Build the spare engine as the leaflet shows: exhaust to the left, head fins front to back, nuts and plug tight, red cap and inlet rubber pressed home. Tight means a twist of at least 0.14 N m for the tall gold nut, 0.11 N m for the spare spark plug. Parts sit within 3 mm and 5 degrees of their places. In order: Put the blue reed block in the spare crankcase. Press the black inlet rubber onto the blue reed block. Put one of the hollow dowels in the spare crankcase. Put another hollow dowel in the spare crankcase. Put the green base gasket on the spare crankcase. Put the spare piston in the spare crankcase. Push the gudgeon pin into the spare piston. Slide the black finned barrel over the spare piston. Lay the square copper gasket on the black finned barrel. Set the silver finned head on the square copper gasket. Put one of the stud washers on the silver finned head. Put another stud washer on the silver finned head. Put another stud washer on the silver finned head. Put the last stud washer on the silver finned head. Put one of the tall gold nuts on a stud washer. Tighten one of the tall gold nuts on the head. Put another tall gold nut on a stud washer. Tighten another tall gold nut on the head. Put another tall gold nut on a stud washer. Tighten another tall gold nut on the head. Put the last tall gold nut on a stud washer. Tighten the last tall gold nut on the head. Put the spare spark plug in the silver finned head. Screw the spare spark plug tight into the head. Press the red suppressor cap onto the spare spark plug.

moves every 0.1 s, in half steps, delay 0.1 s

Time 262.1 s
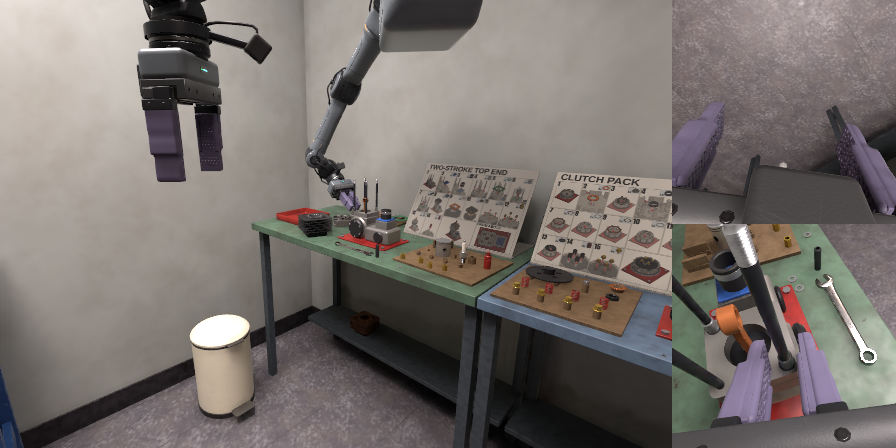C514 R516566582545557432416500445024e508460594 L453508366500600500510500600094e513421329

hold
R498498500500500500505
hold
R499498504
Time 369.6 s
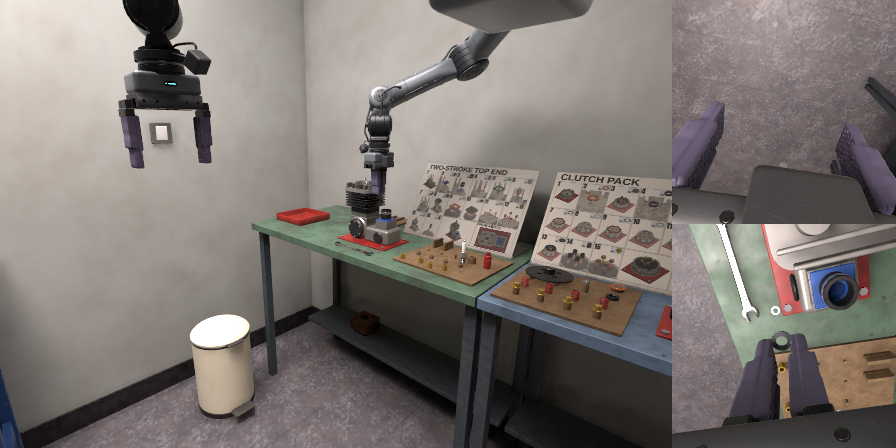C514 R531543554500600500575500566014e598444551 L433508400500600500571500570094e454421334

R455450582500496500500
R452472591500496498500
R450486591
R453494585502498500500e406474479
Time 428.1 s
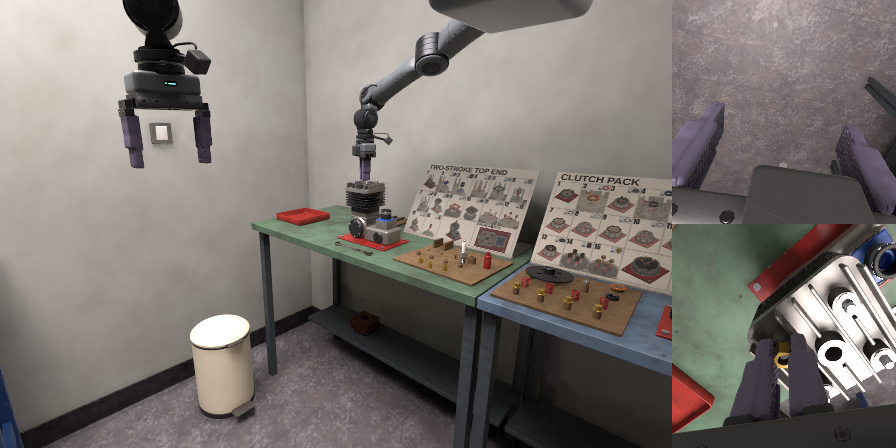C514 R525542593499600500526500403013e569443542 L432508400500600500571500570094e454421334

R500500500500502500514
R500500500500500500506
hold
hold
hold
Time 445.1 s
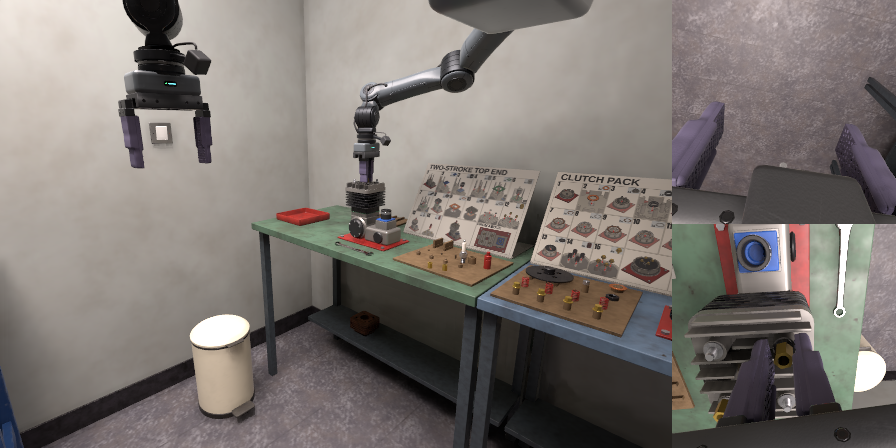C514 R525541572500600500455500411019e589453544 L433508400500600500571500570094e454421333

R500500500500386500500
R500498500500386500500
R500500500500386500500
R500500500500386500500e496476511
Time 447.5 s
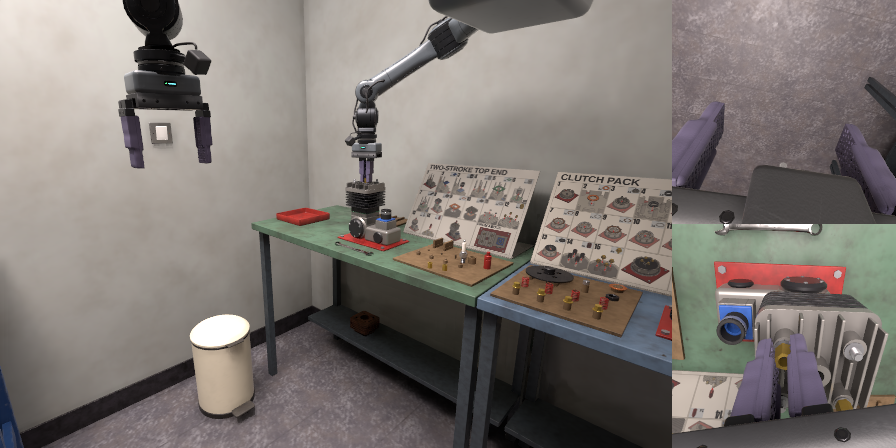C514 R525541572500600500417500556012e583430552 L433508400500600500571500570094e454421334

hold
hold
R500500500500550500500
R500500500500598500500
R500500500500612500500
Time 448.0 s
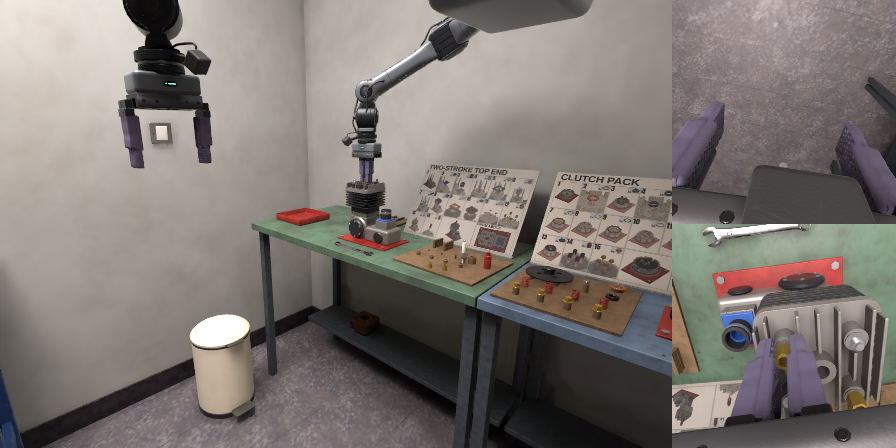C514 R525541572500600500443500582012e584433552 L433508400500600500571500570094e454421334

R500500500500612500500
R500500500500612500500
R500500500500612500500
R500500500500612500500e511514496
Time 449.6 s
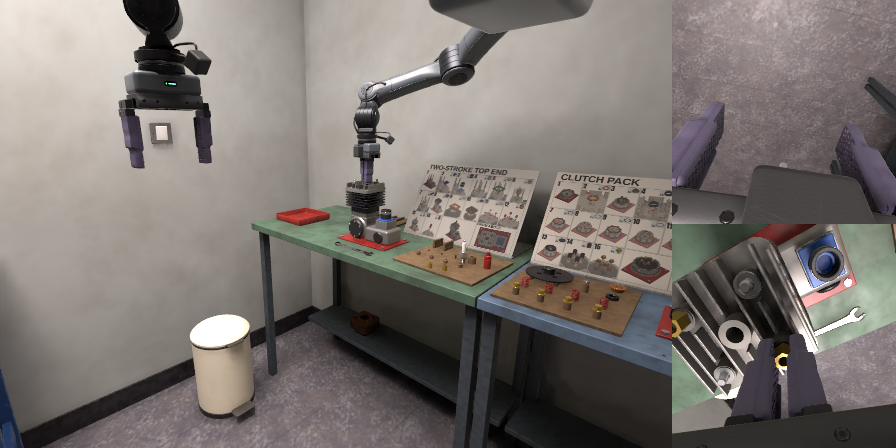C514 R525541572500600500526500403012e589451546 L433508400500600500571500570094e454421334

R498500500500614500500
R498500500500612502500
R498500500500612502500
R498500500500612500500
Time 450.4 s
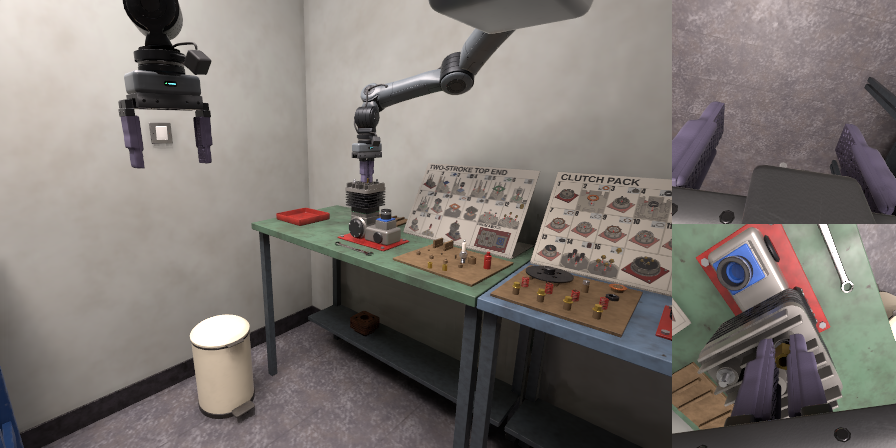C514 R525541572500600500409500458023e589456543 L433508400500600500571500570094e454421334

R500500500500410502500
R502500500500390500500
R500500500500386500500
R500500500500386500500
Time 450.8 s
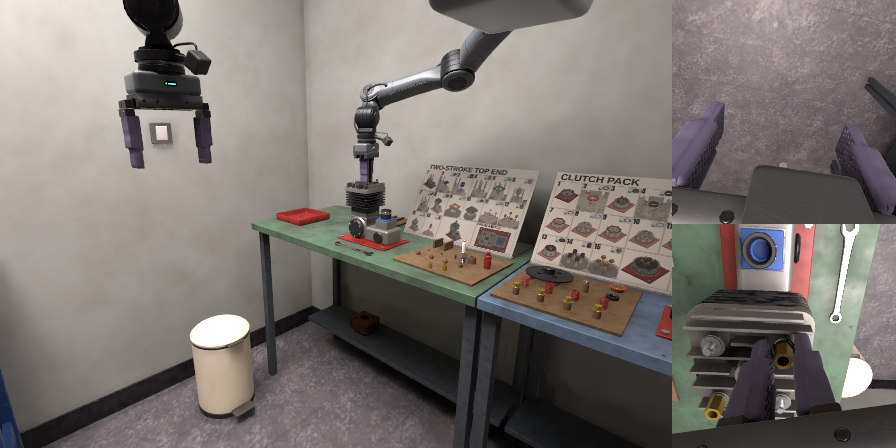C514 R525541572500600500465500406019e589453545 L432508400500600500571500570094e454421333

R500500500500386500500
R500498500500386500500
R500498500502386500500
R502500500500386500500
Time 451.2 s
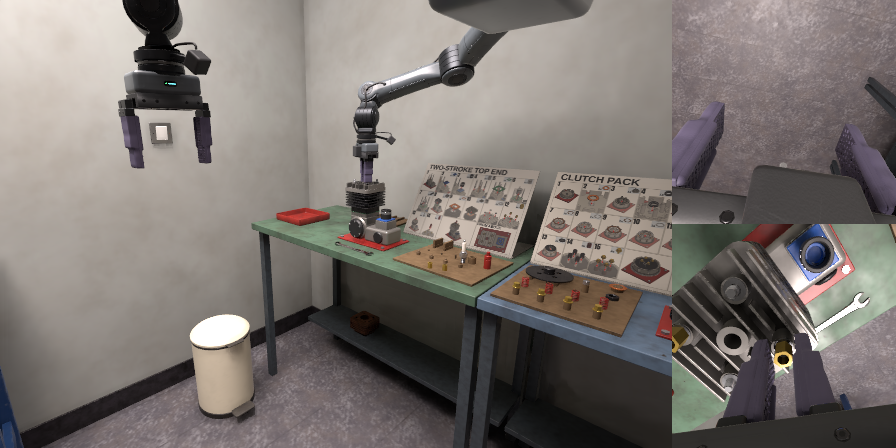C514 R525541572500600500550500414019e589449547 L433508400500600500571500570094e454421333

R502500500500386500500
R498500502500386500500
R500500500500386500500
R498500500500386500500
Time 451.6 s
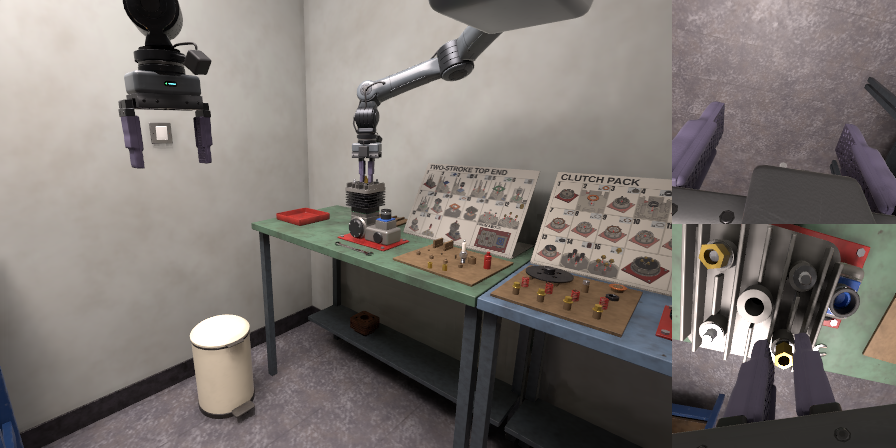C514 R525541572500600500599500484019e588445548 L432508400500600500571500570094e454421334

R500500500500388500500
R500500500500386502500
R500500500500386502500
R500498500500388500500
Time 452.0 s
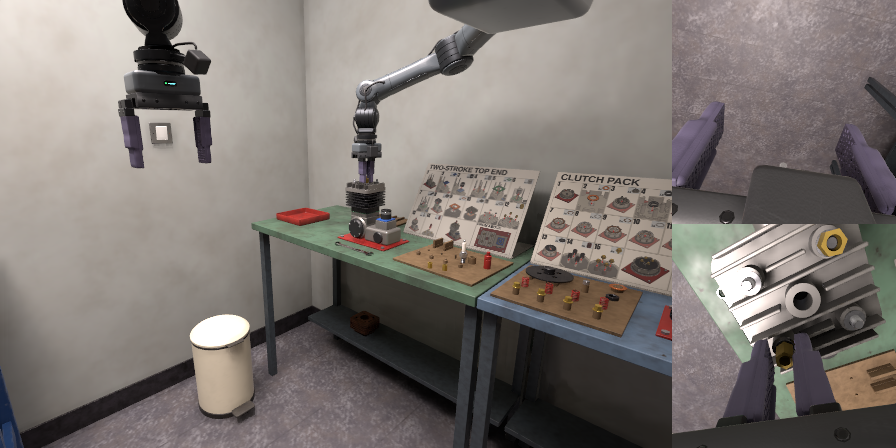C514 R525541572500600500575500566019e588441550 L433508400500600500571500570094e454421334

R500500500500388500500
R500500500500386500500e491472506
R500500500500386500500
R500498502500386500500
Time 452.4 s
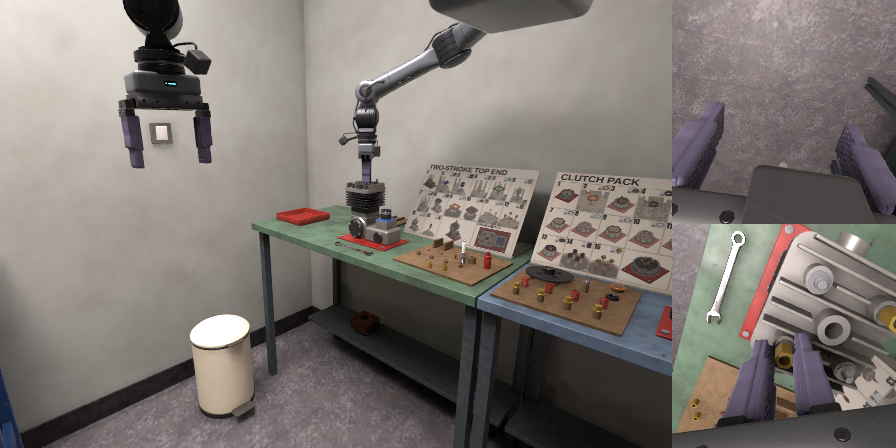C514 R525541572500600500498500600019e585436551 L433508400500600500571500570094e454421334

R500500500500386500500
R500500500500386502500
R500500500500394502481
R500500500500436500500
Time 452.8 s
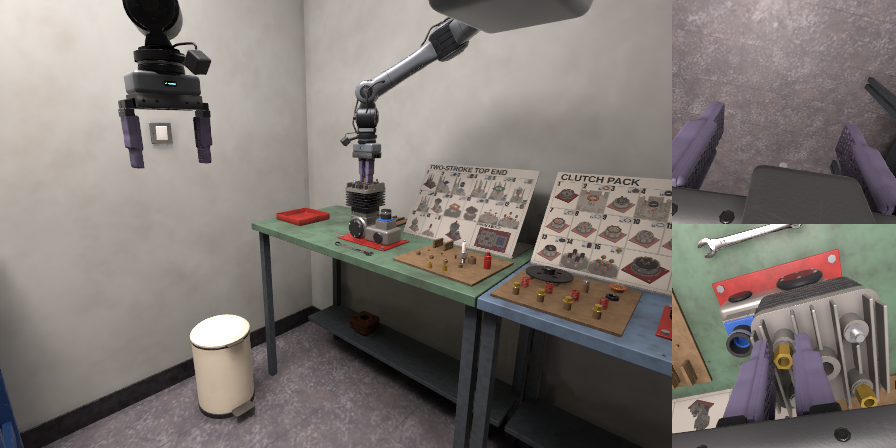C514 R525541572500600500423500564019e584430552 L433508400500600500571500570094e454421334

R498500500500478500500
R500500500
hold
hold
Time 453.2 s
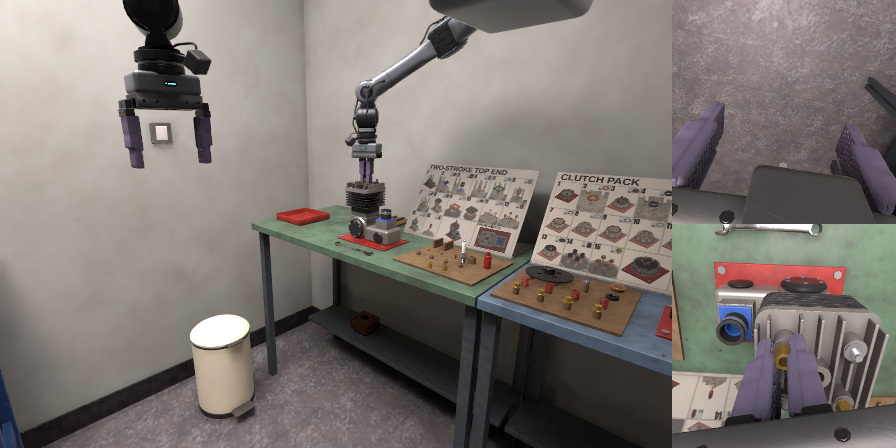C514 R525541572500600499417500556012e583430552 L433508400500600500571500570094e454421334

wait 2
R500500502500550500500
R500500502500598500500
R500500500500612500500
R500500500500612500500
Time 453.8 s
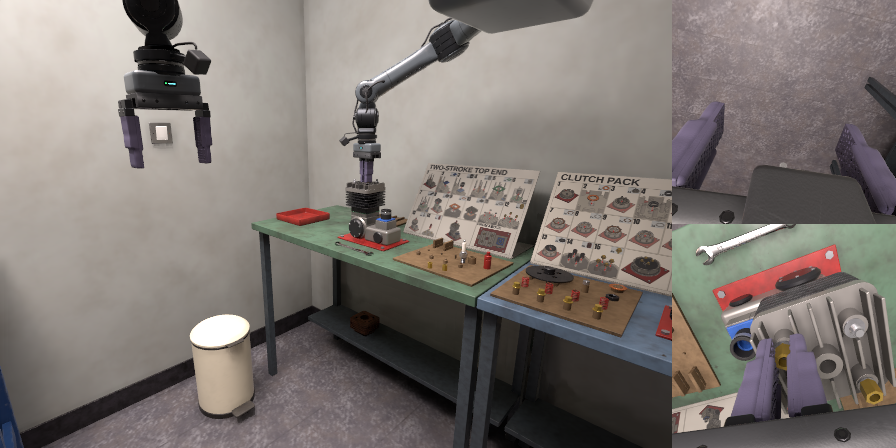C514 R525541572500600500462500593012e585434552 L432508400500600500571500570094e454421334

R500500500500612500500
R502500500500612500500
R502500500500612500500
R500500498500612500500
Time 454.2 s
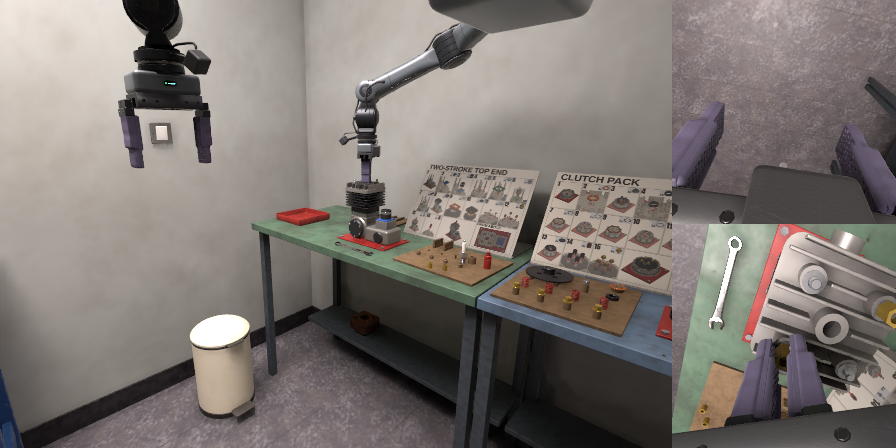C514 R525541572500600500546500589012e587439551 L432508400500600500571500570094e454421334

R500500498500612500500
R500500498498612500500
R500500498498614500500
R500500498500614500500
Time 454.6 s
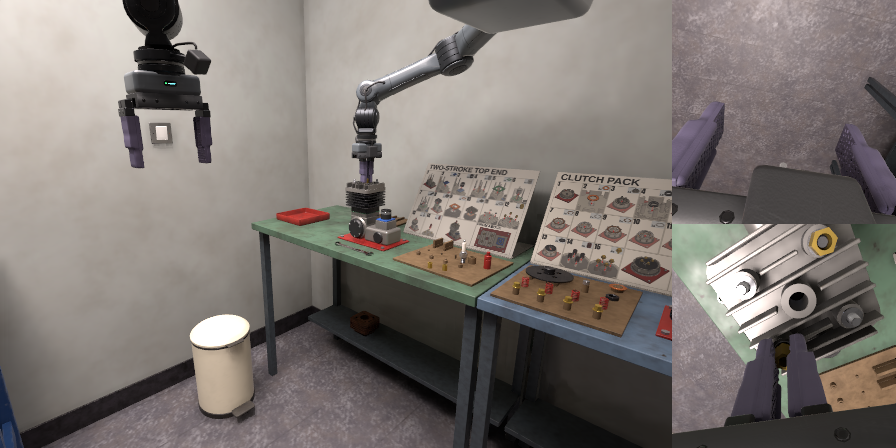C514 R525541572500600500598500521012e588444549 L433508400500600500571500570094e454421334

R500500498500612500500
R500500498500612500500
R498500498498612500500
R498500498498612500500
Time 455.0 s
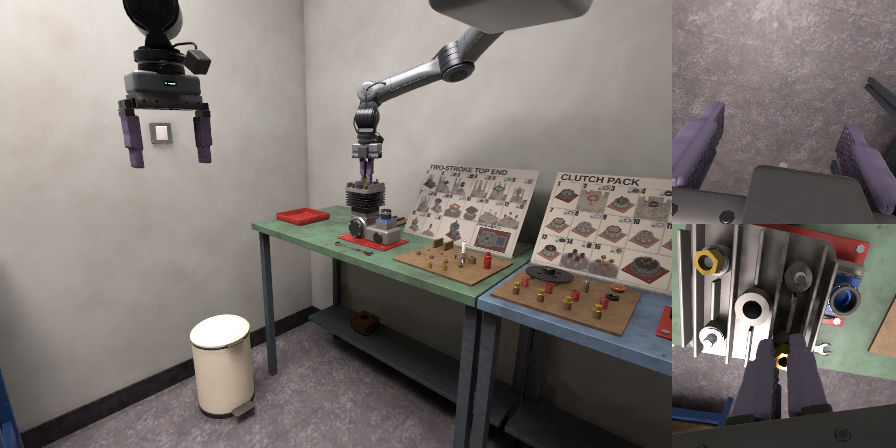C514 R525541572500600500579500439012e589448547 L433508400500600500571500570094e454421334

R498500498500612500500
R498500498500614500500e501512494
R498500498500614500500
R498500500500612502500
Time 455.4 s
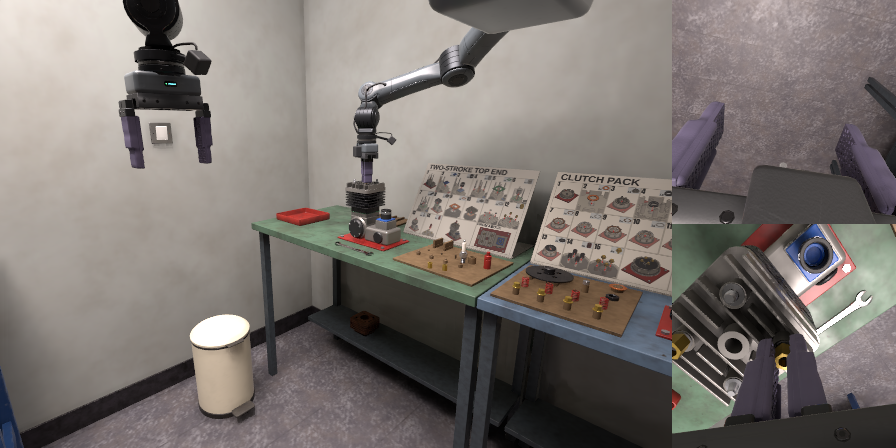C514 R525541572501600500504500400012e589452545 L433508400500600500571500570094e454421334

R498500500500612502500
R498500500500612500500
R498500500500614500500
R498500500500606502515
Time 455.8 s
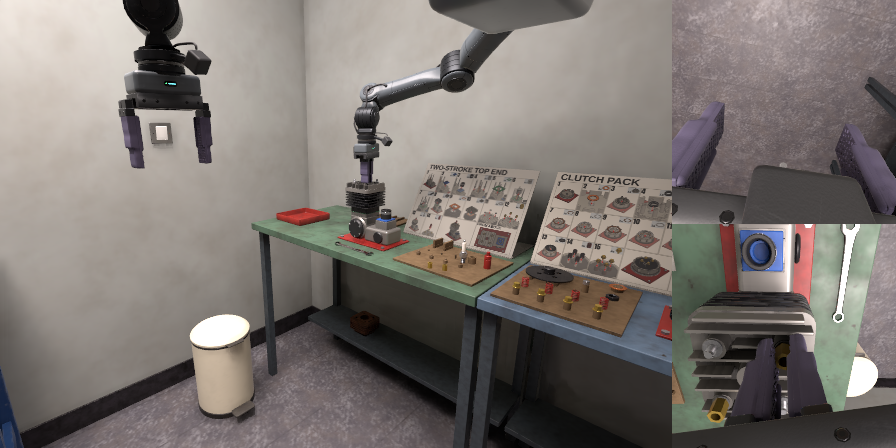C514 R525541572501600500426501433012e589456543 L433508400500600500571500570094e454421333

R498500500500568502507
R498500502500522500500
R498500502500460500500
R500500500500410502500
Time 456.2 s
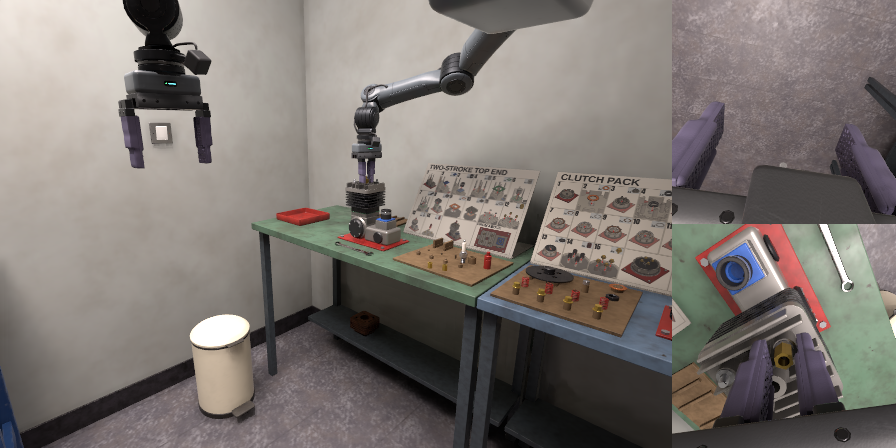C514 R525541572500600500416500446027e589456542 L432508400500600500571500570094e454421333

R502500500500390500500
R502500500500386500500
R500498500500386500500
R502500500500386500500
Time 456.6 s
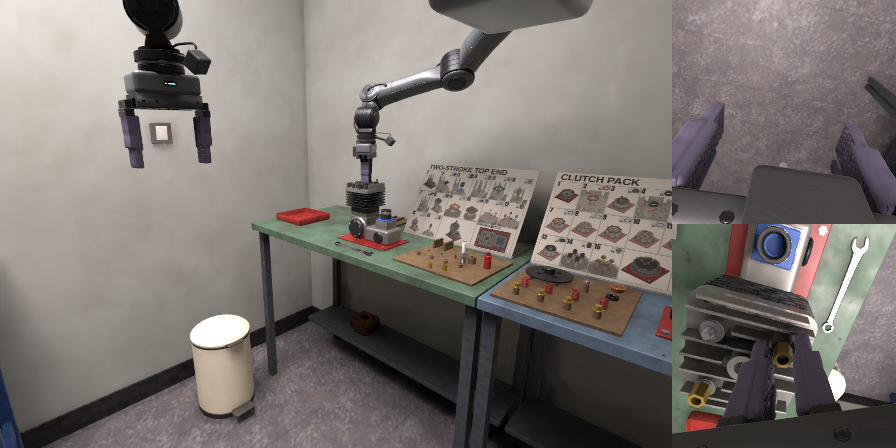C514 R525541572500600500487500401019e589453545 L433508400500600500571500570094e454421333

R500500500500386500500
R500500500500386500500
R500500500500386500500
R500500500500386500500
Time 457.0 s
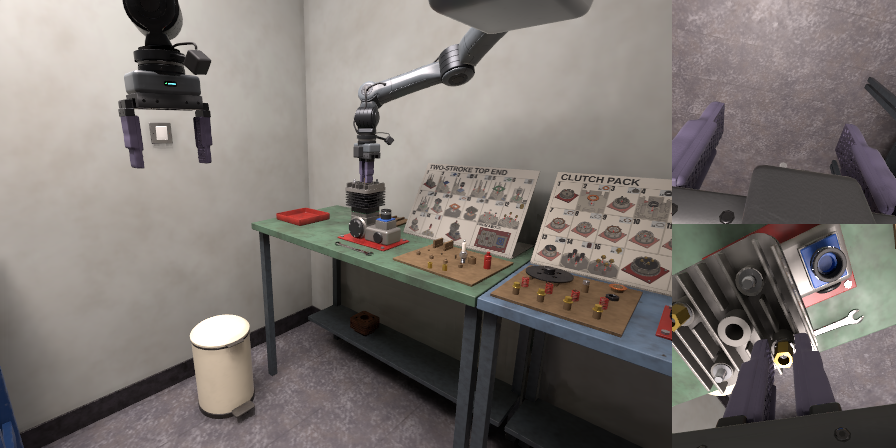C514 R525541572500600500568500427019e589449547 L433508400500600500571500570094e454421333

R500498500500386500500e496474511
R500500500500388500500
R498500500500386500500
R500500500500386500500
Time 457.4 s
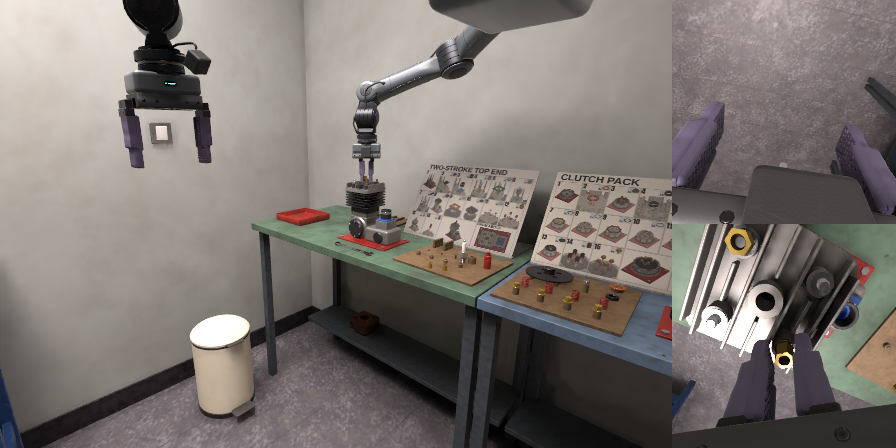C514 R525541572500600500600500506019e588444549 L433508400500600500571500570094e454421334

R500498500500388502500
R502500500500386500500
R500500500500386500500
R498500500500386500500
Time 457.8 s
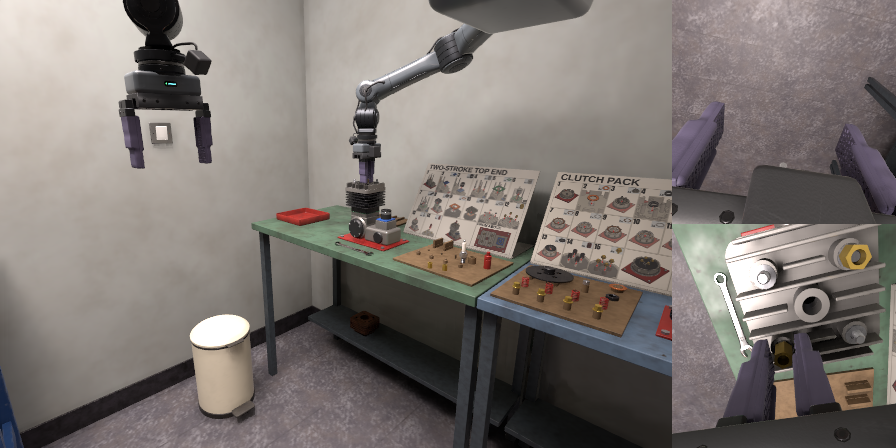C514 R525541572500600500559500581019e587440550 L433508400500600500571500570094e454421334

R500500500500388500500
R500500500500386500500
R498500500500386502500
R500500500500386502500
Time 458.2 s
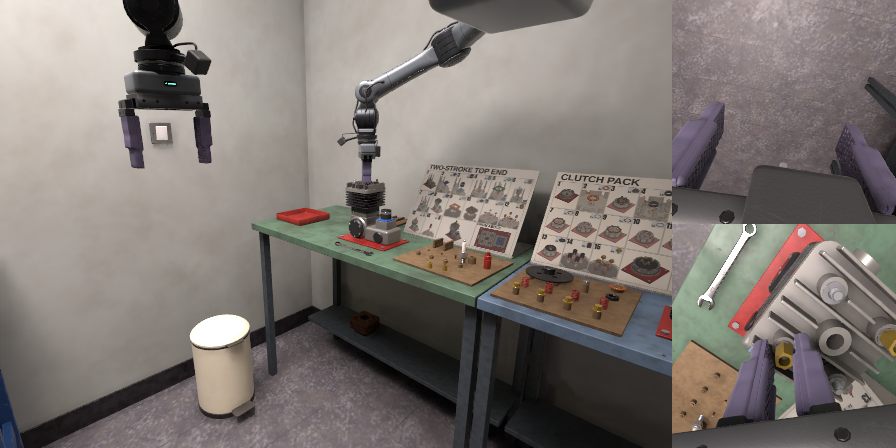C514 R525541572500600500476500597019e585435551 L433508400500600500571500570094e454421334

R502498500500386500500
R500498500500394500481
R498500500500436500500
R500500500500480500500
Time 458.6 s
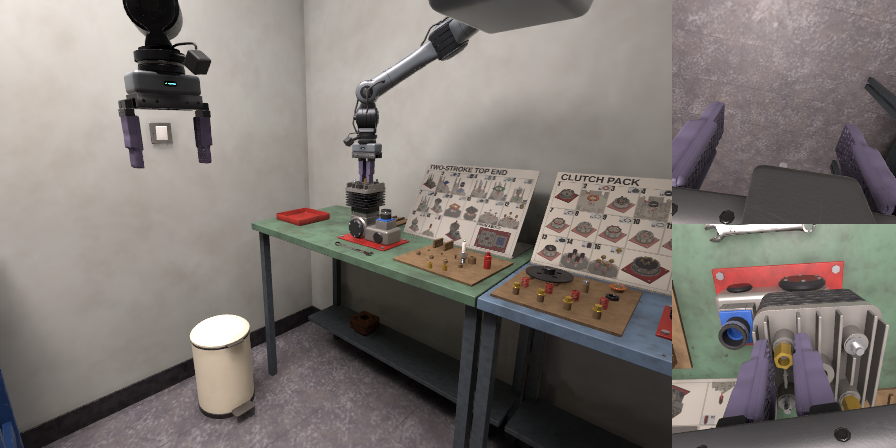C514 R525541572500600500418500557019e583431552 L433508400500600500571500570094e454421334

hold
hold
hold
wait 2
R500500502500546500500
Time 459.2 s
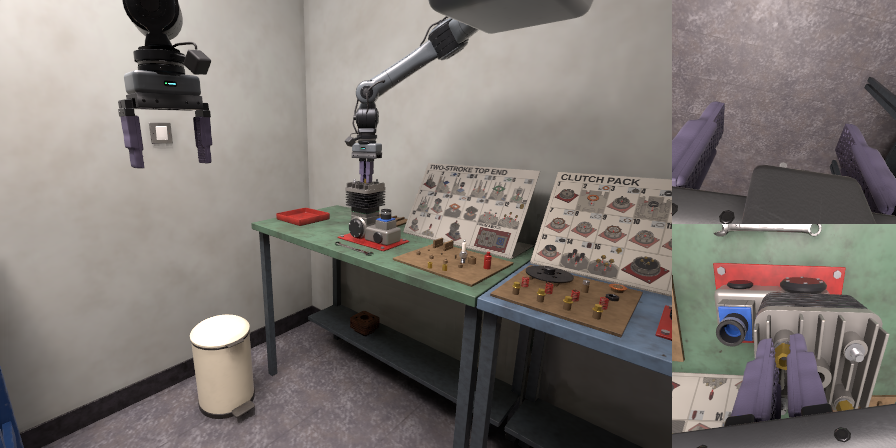C514 R525541572500600500417500556012e583430552 L433508400500600500571500570094e454421334

R500500502500592500500
R500500500500606500500
R502500500500608500500
R502500500500608500500
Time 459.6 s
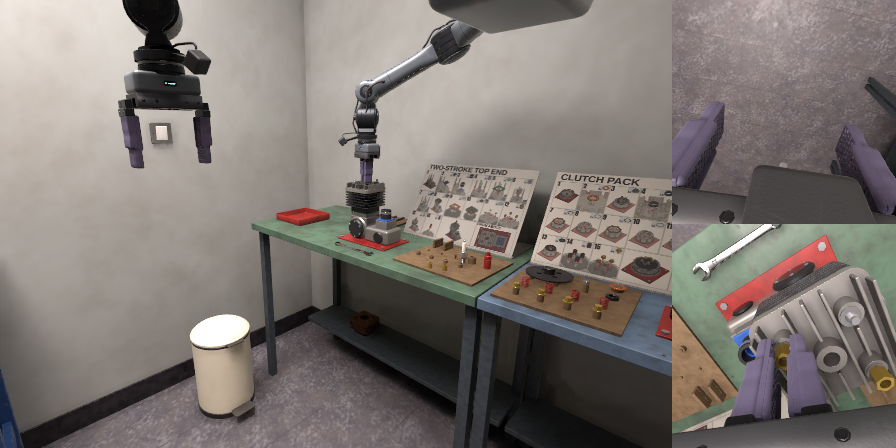C514 R525541572500600500480500598012e586435552 L432508400500600500571500570094e454421334

R502500500500606500500
R502500500498606500500
R502500498498608500500
R500500498500608500500
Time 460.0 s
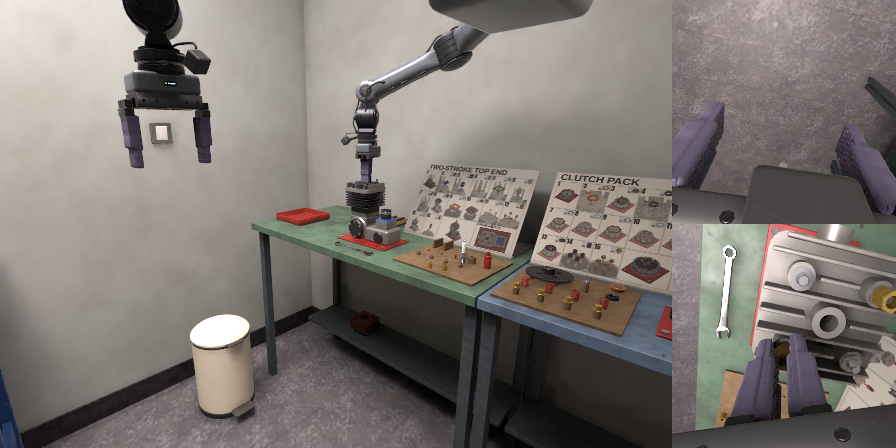C514 R525541572500600500558500581012e587440550 L432508400500600500571500570094e454421334

R500500498500608500500
R500500498498608500500
R500500498498608500500e501512494
R500500498498608500500
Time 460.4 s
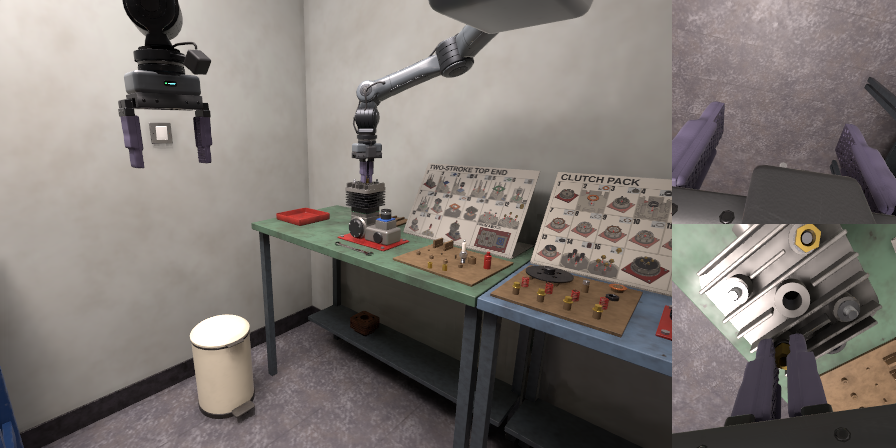C514 R525541572500600500599500511012e588444549 L433508400500600500571500570094e454421334

R500500498500606500500
R500500498500606500500
R498500498498608500500
R498500498498608500500
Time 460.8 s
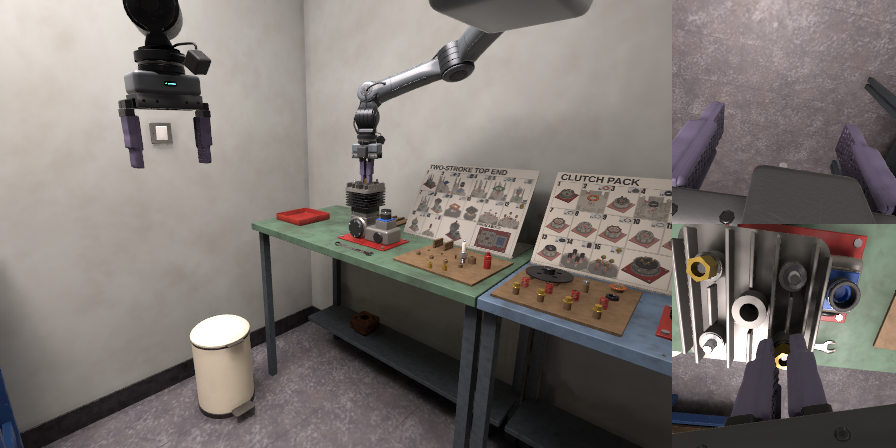C514 R525541572500600500575500434012e589448547 L433508400500600500571500570094e454421334

R498500498500608500500
R498500498500608500500
R498500498500608502500
R498500500500608502500
